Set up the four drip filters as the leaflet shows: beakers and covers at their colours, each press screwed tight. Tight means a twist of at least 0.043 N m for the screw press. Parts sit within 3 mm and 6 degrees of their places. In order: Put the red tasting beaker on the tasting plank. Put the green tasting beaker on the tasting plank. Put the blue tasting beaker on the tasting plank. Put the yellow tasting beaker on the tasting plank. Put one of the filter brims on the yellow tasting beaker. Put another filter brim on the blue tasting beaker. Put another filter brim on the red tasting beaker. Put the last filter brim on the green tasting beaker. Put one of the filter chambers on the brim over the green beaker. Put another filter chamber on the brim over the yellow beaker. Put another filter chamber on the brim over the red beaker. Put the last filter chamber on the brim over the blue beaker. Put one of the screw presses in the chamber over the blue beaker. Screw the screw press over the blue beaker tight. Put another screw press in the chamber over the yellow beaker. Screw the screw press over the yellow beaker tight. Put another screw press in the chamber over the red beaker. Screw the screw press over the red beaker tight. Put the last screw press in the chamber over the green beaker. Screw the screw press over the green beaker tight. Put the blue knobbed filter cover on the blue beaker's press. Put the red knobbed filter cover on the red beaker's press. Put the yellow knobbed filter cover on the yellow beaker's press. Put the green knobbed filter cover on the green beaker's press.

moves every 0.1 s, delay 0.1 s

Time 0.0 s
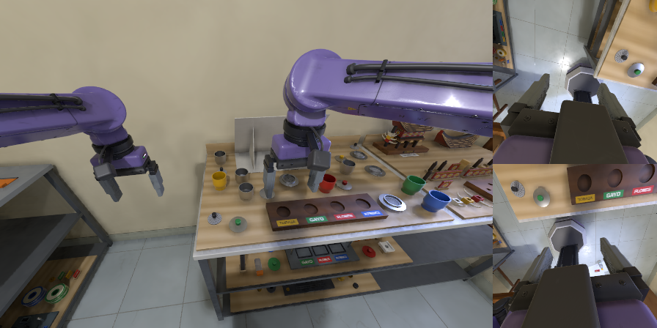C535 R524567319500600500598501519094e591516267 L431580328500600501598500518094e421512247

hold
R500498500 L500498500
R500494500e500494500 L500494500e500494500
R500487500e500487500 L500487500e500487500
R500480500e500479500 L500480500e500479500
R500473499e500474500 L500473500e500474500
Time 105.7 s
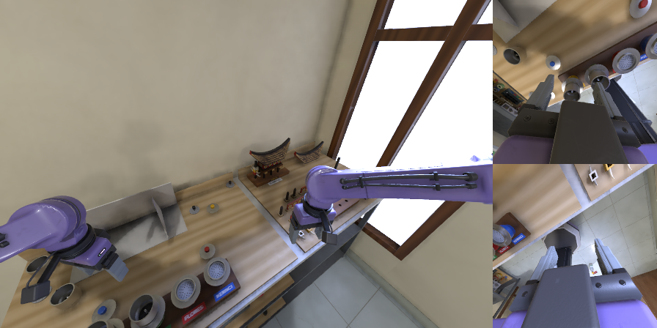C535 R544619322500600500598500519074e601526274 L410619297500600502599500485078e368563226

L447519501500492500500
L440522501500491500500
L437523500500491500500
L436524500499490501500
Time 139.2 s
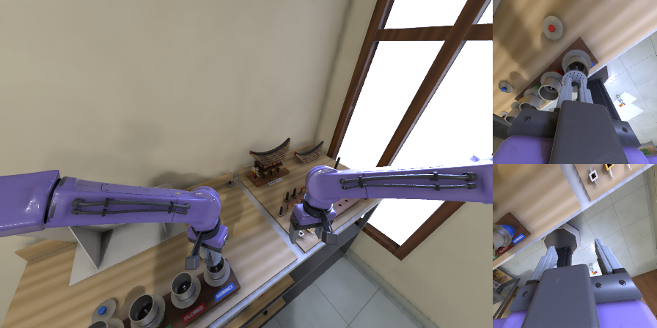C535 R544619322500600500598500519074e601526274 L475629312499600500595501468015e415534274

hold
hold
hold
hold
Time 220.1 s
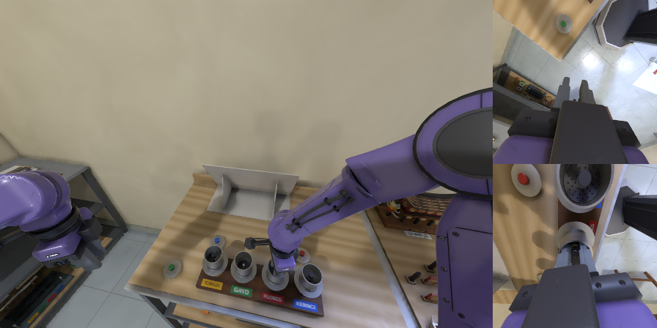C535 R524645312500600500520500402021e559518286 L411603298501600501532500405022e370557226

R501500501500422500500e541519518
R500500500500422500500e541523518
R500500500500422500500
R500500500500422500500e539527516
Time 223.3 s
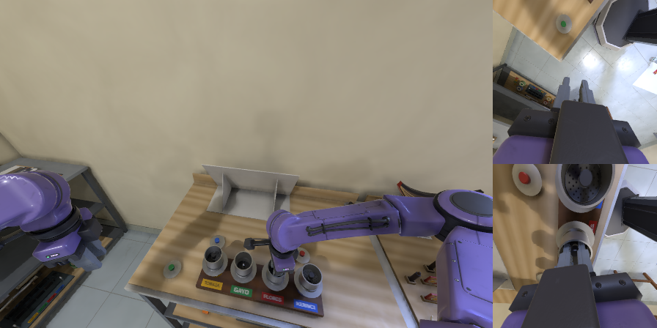C535 R524645312500600500512500401015e604567301 L411603298501600501532500405022e370557226

R500504500500553500500e497494501
R501504500500567500500e497492500
R501504500500574500500e497491500
R501504500500577500500e496489500
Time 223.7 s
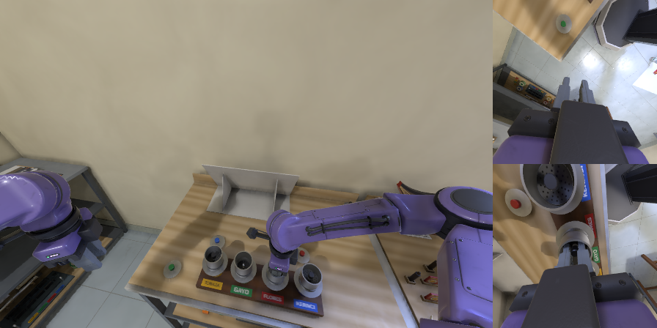C535 R524645312500600501465501406015e604565302 L411603298501600501532500405022e370557226

R500504500500578500500e494487501
R500505500500578500500e493486501
R500505500500578500500e493486501
R501505500500578500500e494486500
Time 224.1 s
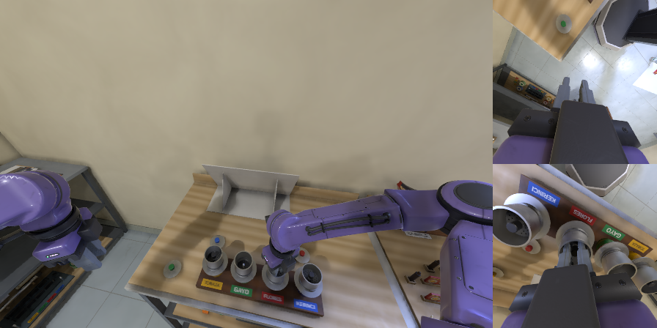C535 R525645312500600501407500464015e602561301 L411603298501600501532500405022e370557226

R501505500500578500500e493485500
R501505500500578500500e491484500
R501505500500578500500e490483500
R501504500499578500500e489483500
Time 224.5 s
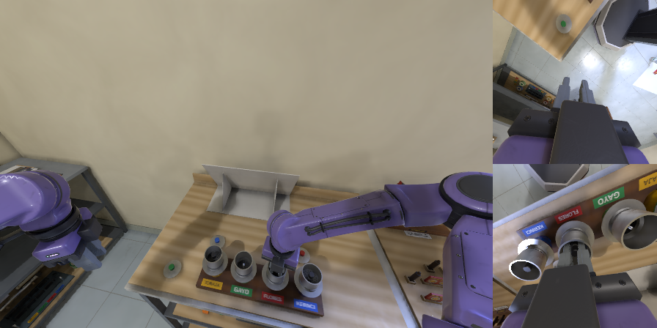C535 R525645311500600500411500546015e600556301 L411603298501600501532500405022e370557226

R501504500499578500500e488482500
R501504501499579500500e487482500
R501504500500579500500e486481499
R501504500500579500500e485480498
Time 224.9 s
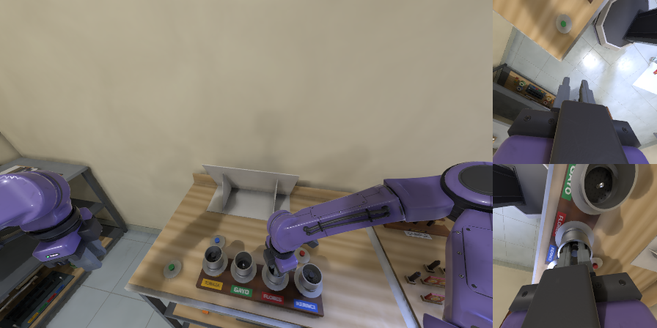C535 R525645310500600500476500597015e597550300 L411603298501600501532500405022e370557226

R501504500500578500500e483479497
R501504500499578500500e481477497
R501504500499578500500e479477496
R501504500499578500500e477476495
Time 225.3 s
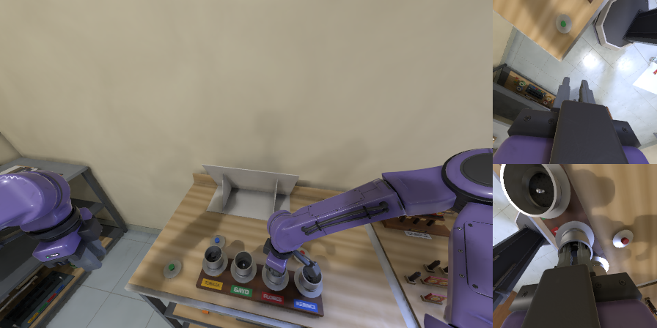C535 R524645310500600500557500582015e592543299 L411603298501600501532500405022e370557226

R501504499500578500500e475475494
R501504499500578500500e473475492
R501504499500579500500e470474491
R501504499499579500500e467474490
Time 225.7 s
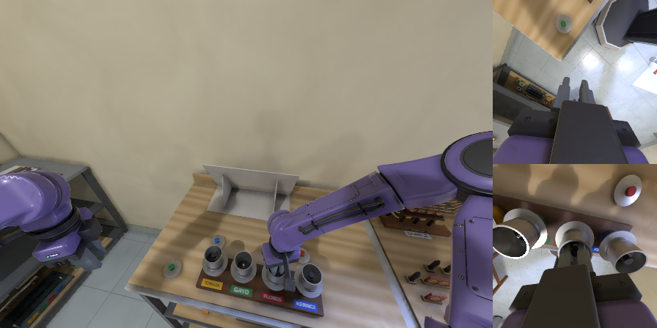C535 R523645310500600500599500511015e585535297 L411603298501600501532500405022e370557226

R500503499499579500500e464474488
R500504499499578500500
R500504499500578500500e458477485
R501503499500578500500e447475479
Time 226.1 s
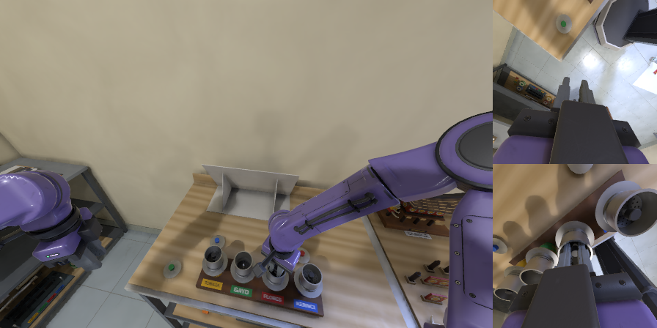C535 R523645311500600500574500432015e575526293 L411603298501600501532500405022e370557226

R501501499500578500500e435474471
R501501501500566500500e438479471
R501500502500543499500
hold
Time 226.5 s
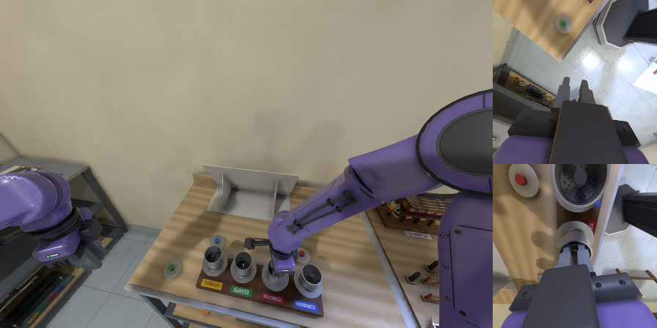C535 R524645311499600500500500400015e557518285 L411603298501600501532500405022e370557226

R501501502500508500500
R501501501
hold
hold
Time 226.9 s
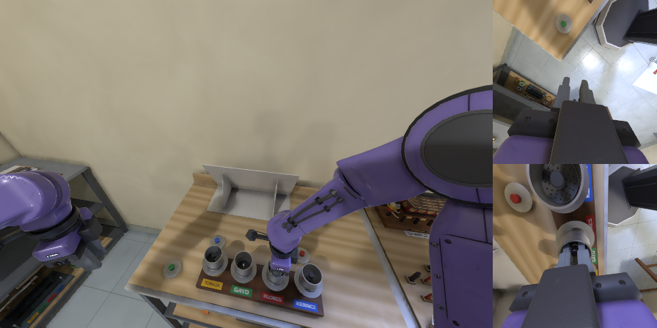C535 R524645312499600500481500402015e553517283 L411603298501600501532500405022e370557226

R500501500501500499514
R500501500500500499507
hold
R500500500500500500500
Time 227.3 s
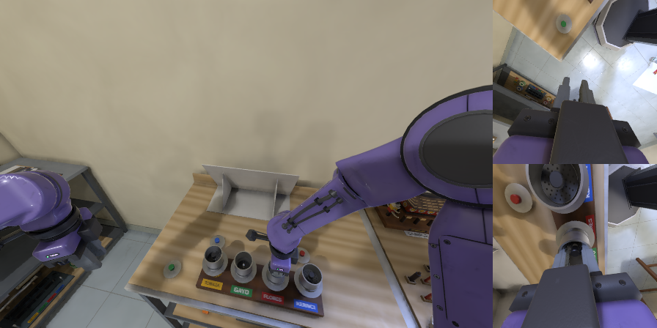C535 R524645312500600501481501402021e552517282 L411603298501600501532500405022e370557226

R500499500500496500500
R500499500500476500500
R500499500500452500500
R501500500500433500500e531508515
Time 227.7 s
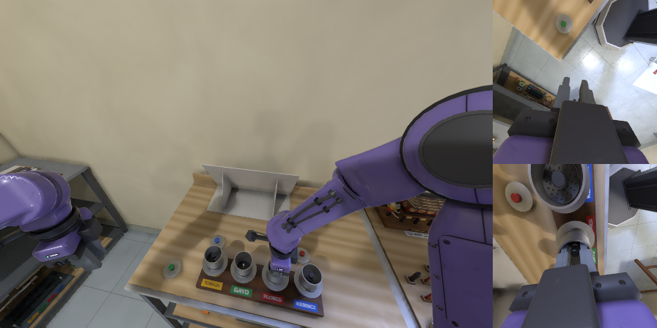C535 R524645312500600500487500401022e553517283 L411603298501600501532500405022e370557226

R501500500500424500500
R501500500500421500500
R500500500500420500500e541518519
R499500500500420500500
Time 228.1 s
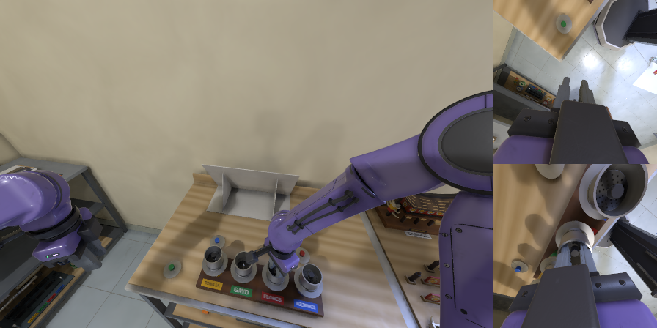C535 R524645311500600500560500420022e563520287 L411603298501600501532500405022e370557226

R500500501500421500500e543525519
R500500501500421500500
R501500501500421500500e539529515
R501500500500421500500
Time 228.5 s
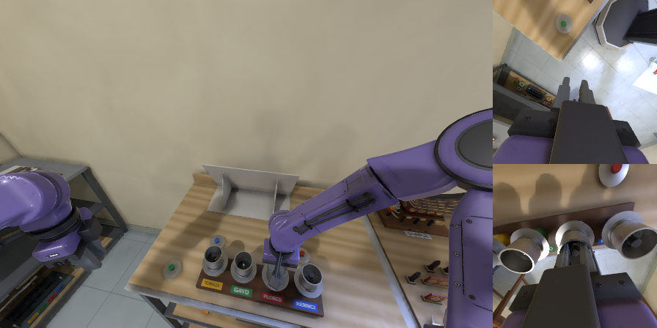C535 R523645310500600500600500495022e576527293 L411603298501600501532500405022e370557226

R500500500500421500500e533530512
R500500500500421500500
R500500500500421500500e526529509
R501500500500420500500
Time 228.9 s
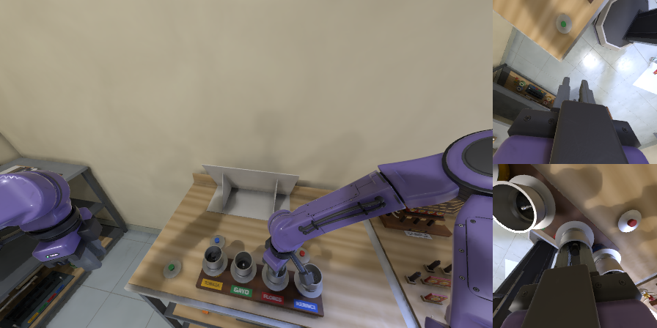C535 R524645310500600500568501574022e587536297 L411603298501600501532500405022e370557226

R500500500500420500500e521527506
R500500500500420500500
R500500501500420500500e516525505
R500500501500421500500
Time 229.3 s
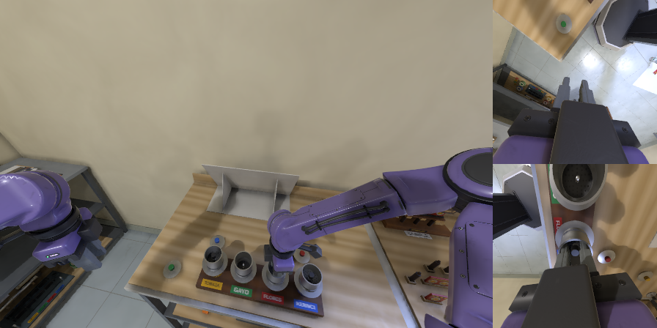C535 R525645310500600499486501599022e594544299 L411603298501600501532500405022e370557226

R500500500500421500500e515522503
R500500500500421500500
R500501500500420500500e511522503
R500501500500420500500
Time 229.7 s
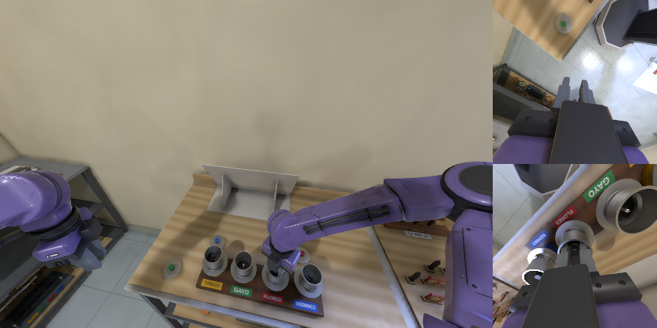C535 R526645311501600500415501553022e598551300 L411603298501600501532500405022e370557226

R500501500500420501500
R500500500500420501500e509518500
R500500500500420501500
R500500500500420500500e509517500
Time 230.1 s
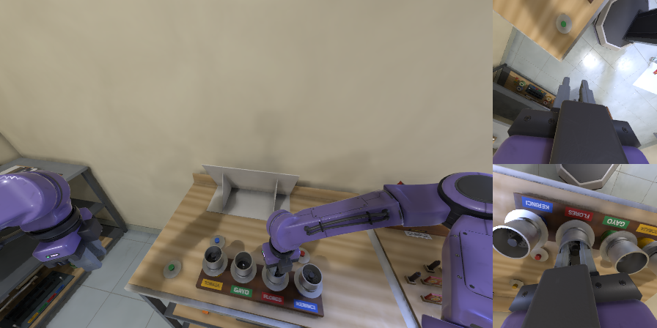C535 R525645312500600500405500468022e601557301 L411603298501600501532500405022e370557226

R500500500500420500500
R500500500500420500500
R500499500500425500485e506515500
R500500499500445500500
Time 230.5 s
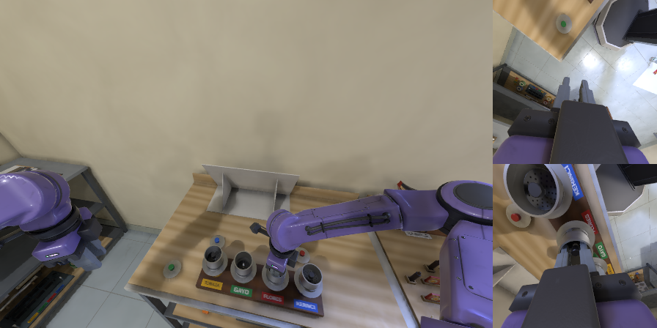C535 R524645312500600500464500407022e603562301 L411603298501600501532500405022e370557226

R500500499500469500500
hold
R500500500500498500500
R500503500500511500500
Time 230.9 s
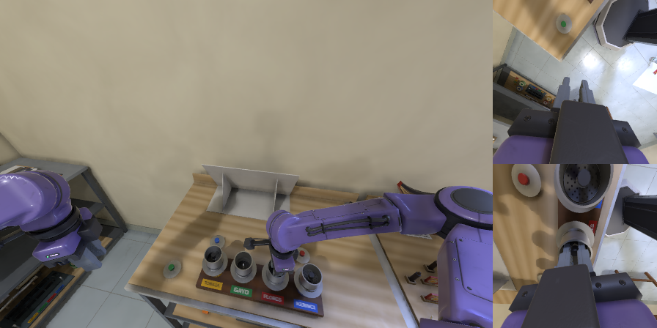C535 R524645312500600500512500401015e604565301 L411603298501600501532500405022e370557226

R500506500500525500500
R501506500500545500500
R501506500500561500500e496493501
R500506501500572500500e497492501
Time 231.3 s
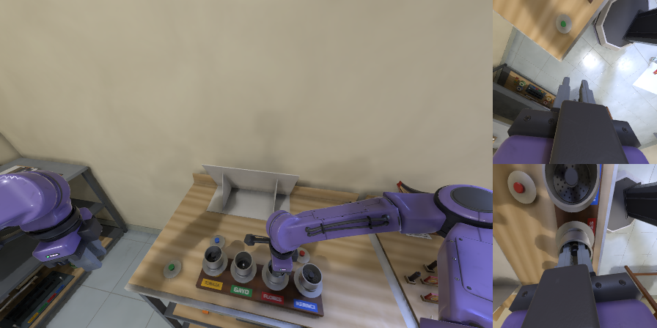C535 R524645312500600501491501400015e603564302 L411603298501600501532500405022e370557227

R500506501500577500500
R500506500500579500500
R500506500500579501500e493487500
R501506500500580500500e494486500
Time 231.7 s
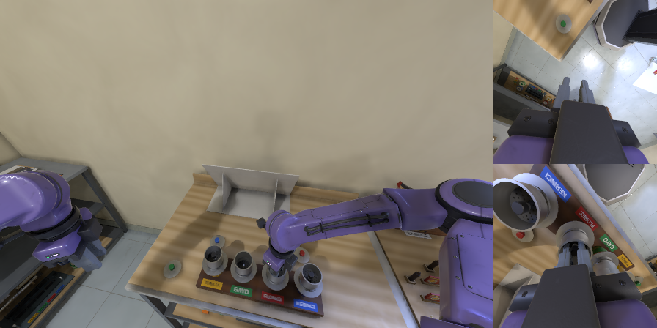C535 R525645312501600501422501437015e601560302 L411603298501600501532500405022e370557227

R501506500500580500500e493487500
R501506500500580500500e492484500
R501506500500579500500e490484500
R501506500500579500500e489483500
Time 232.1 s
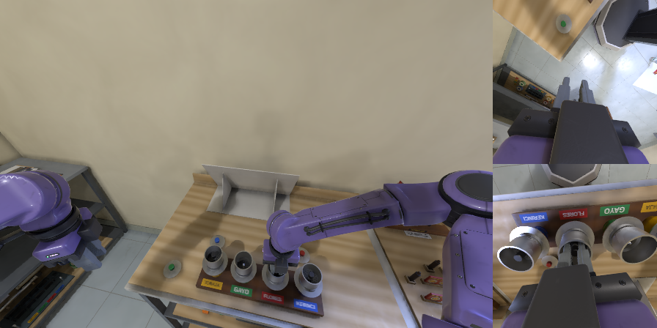C535 R525645311501600501402500519015e600555301 L411603298501600501532500405022e370557227

R501507500499579500500e488483500
R501507500499580500500e486482500
R501507500499580500500e485481500
R501507500500580500500e483480499
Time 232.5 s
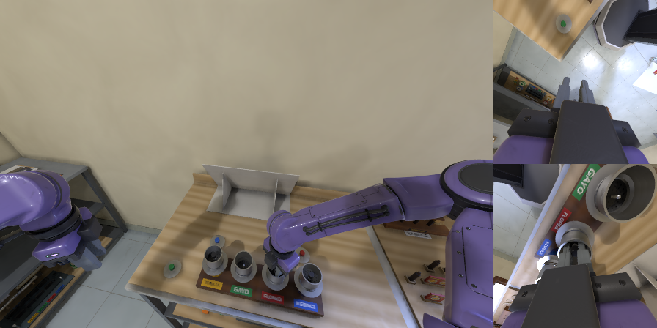C535 R525645310500600500450500587015e596549301 L411603298501600501532500405022e370557227

R501506500500579500500e482479498
R501506500500579500500e480478497
R501507500499579500500e478478497
R501507500499580500500e475477496
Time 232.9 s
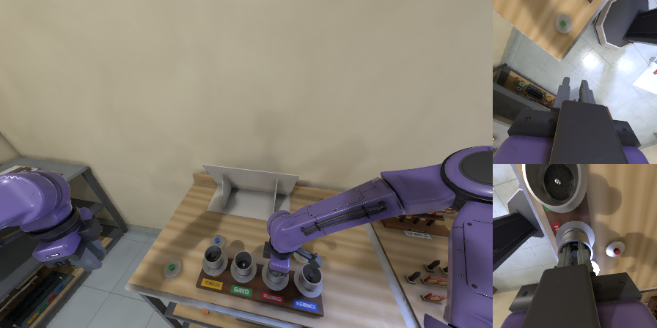C535 R524645310500600500534500594015e591542299 L411603298501600501532500405022e370557227

R501507500499580500500e473476495
R501506500500580500500e470475493
R501506500500580500500e467475491
R501506500500580500500e464475490
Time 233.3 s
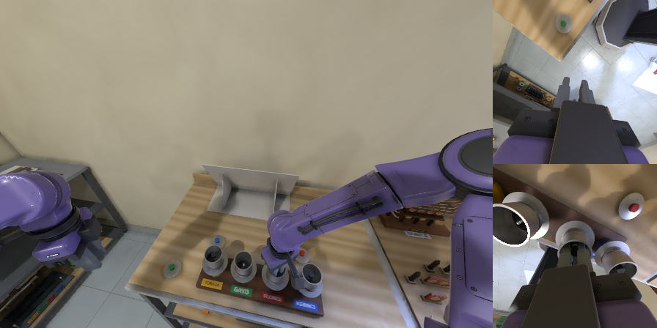C535 R523646310500600500594500535015e584534297 L411603298501600501532500405022e370557227

R501506500500580500500e461476488
R501506500500579500500e459477487
R501506500500579500500e457479486
R501506500500580500500e456482485
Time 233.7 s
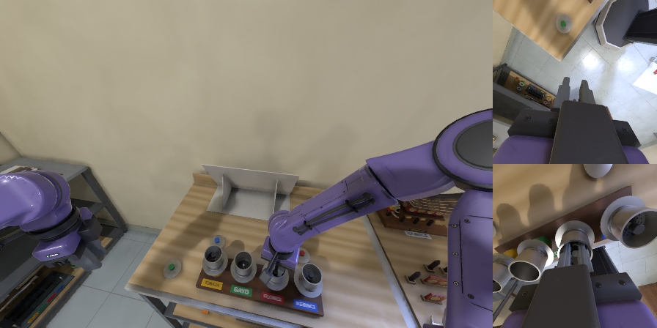C535 R523645311500600501587500451015e573525293 L411603298501600501532500405022e370557227

R501506500499580500500e454484484
R501506500499580500500e445485479
R502506501500576500500e439487475
R500500501500493500500e505502502
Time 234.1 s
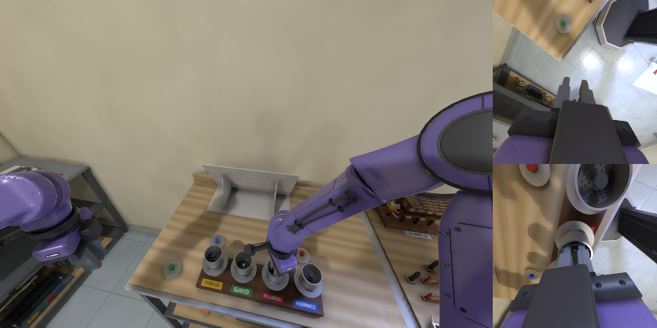C535 R524645312500600500520500402015e560519287 L411603298501600501532500405022e370557226

hold
hold
hold
hold
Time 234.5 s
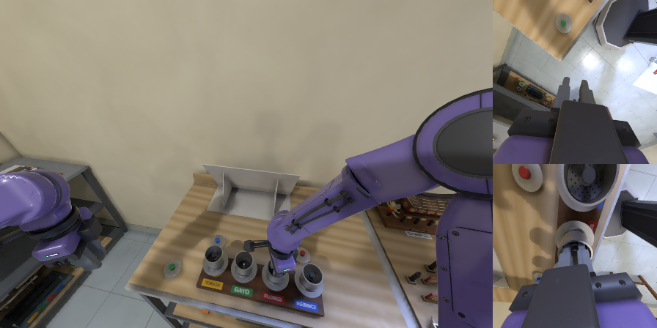C535 R524645311500600500522500402015e560519286 L411603298501600501532500405022e370557226

hold
R499500500500500499515
R500501500500500500507
hold
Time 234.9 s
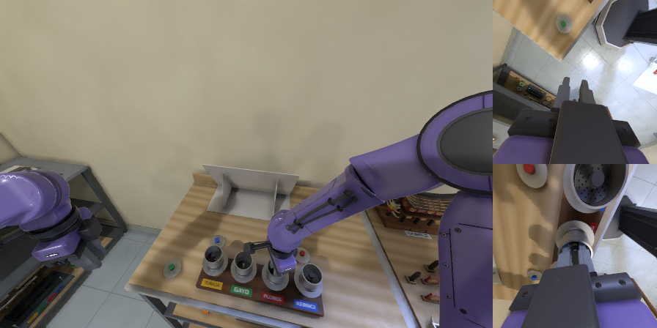C535 R524645312500600500526500403028e562519287 L411603298501600501532500405022e370557226

hold
hold
hold
R500485500
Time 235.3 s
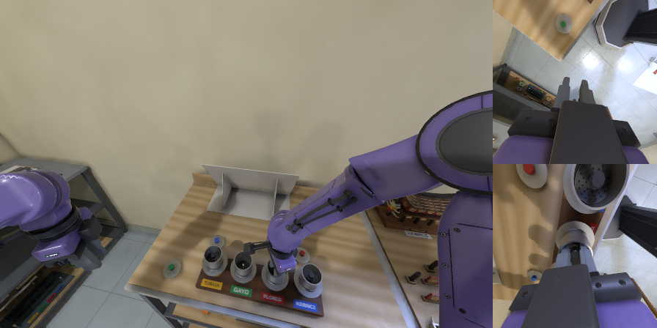C535 R523645311499600500526500403022e561519287 L411603298501600501532500405022e370557226

R500469501500499500500
R501451502500493500500e537486474
R502442502500485500500e546489471
R503437501500479500500e550493471
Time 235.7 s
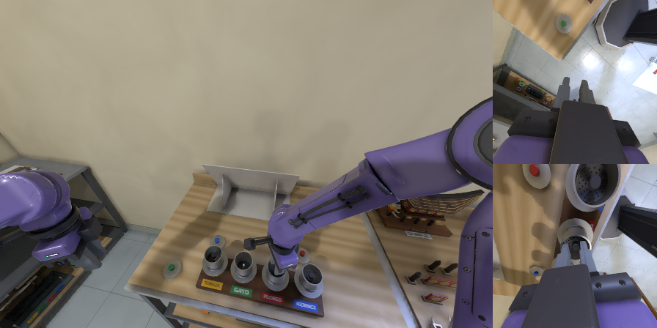C535 R524638312499600500528500404022e566517282 L411603298501600500532500405022e370557226

R504435502500475500500e549497471
R505435502500474500500e550505477
R507436502500473500500e555516487
R510436503499473499500e557526496
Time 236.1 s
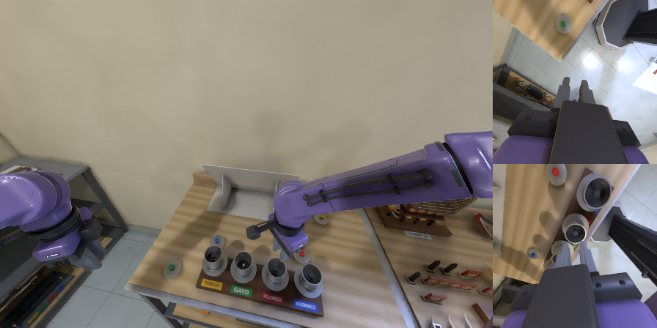C535 R524618312499600500550501413022e582515273 L411603298501600501532500405022e370557226

R514437505499473499500e554533503
R518437508500474499500e547536507
R520439509500474499500e539534509
R520442509500476499500e529530510
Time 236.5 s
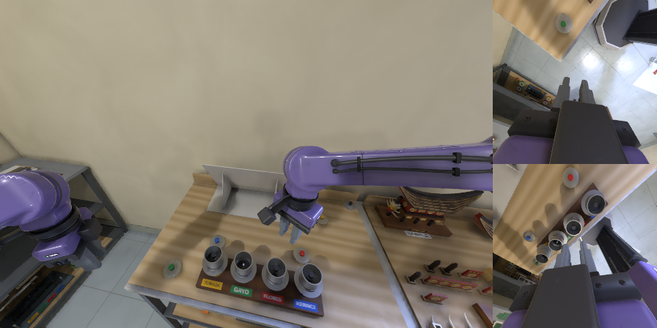C535 R527597313499600500573501432022e600524272 L411603298501600501532500405022e370557226

R519448508500478499500e520524509
R516459506500482499500e513519508
R512470504499487500500e508514507
R508482503499492500500e504508506
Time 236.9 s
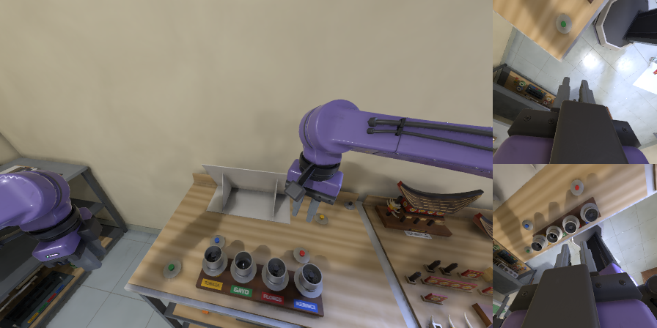C535 R533580315499600501588501452022e608533275 L411603298501600501532500405022e370557226

Re502504504
hold
hold
hold
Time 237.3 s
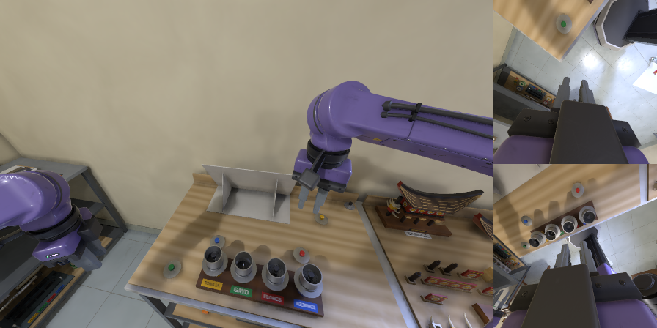C535 R535576316499600500591501458022e609535276 L411603298501600501532500405022e370557226

hold
R502504502500499499500
R509512507500496499500e504505499
R518525514501490499500e510511498
R528539520501484500500e517518495
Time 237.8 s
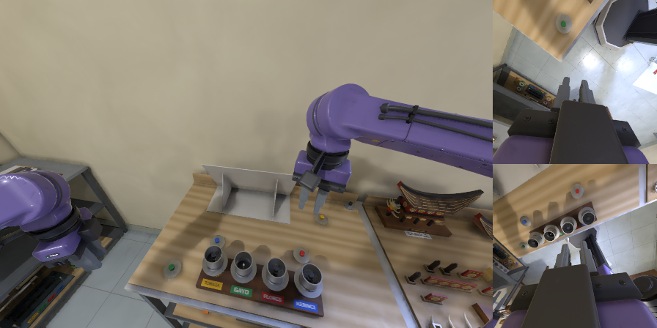C535 R537578317500600500592500460022e610535277 L411603298501600501532500405022e370557226

R536553523501478500500e521524494
R541563522500473500500e524529493
R541570517500469499500e524531492
R537571510500467499500e523533492
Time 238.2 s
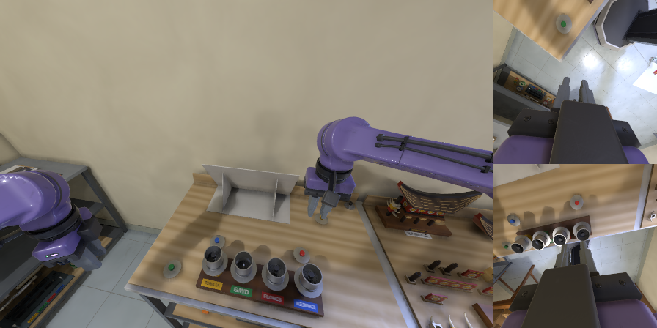C535 R548594324500600500599500483022e615542275 L411603298501600501532500405022e370557226

R530566504500468500500e520531492
R522555499500472501500e515527493
R515540498500479501500e511520494
R508524498500487500500
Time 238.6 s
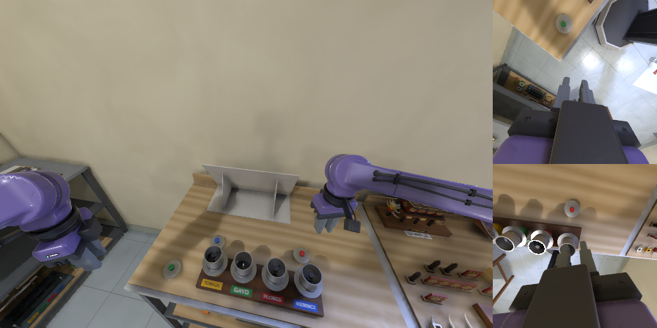C535 R557615325500600499599501517022e622552273 L411603298501600501532500405022e370557226

hold
hold
hold
hold
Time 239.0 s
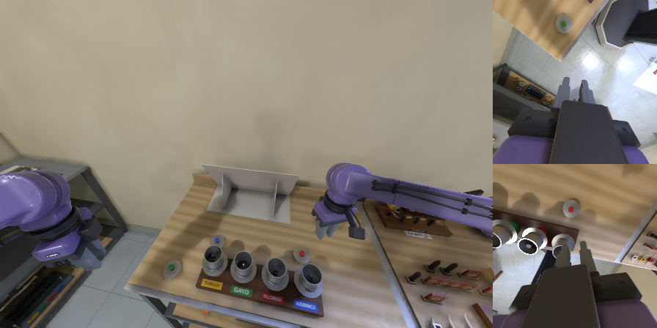C535 R559619325500600499597500525022e624555272 L411603298501600501532500405022e370557226

hold
B499500502
B495500508
B489500518
B483500527
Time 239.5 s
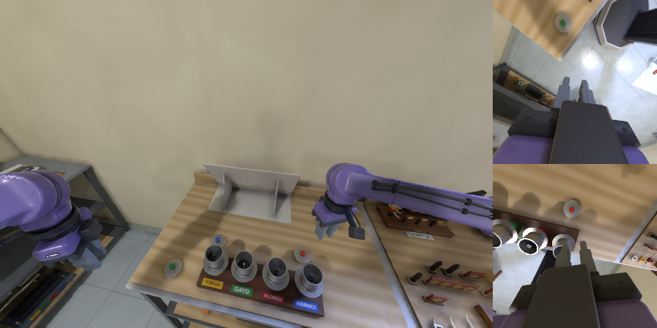C536 R559619324500600499597500525022e624555271 L411603298501600500532500405022e370557227

B478499536
R499499498 L499499497 B473499544
B468498552
B463498558
